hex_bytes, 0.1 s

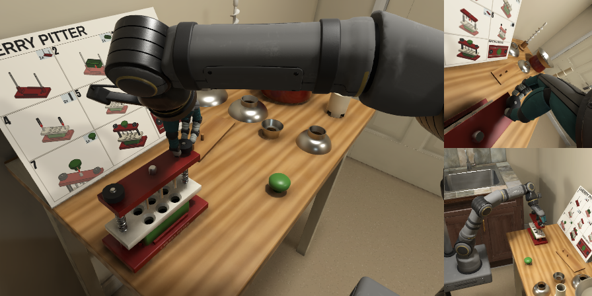R -49 307 395, 0 100 0, 35 0 94, 28, tips 14 19 105, 21 59 105, 6 61 105. Base. Camera 456, 3 62 78, 100 -5 0

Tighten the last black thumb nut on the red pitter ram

8008008007FD8005BB6937FF7EC8017FA80D800800800800800800800
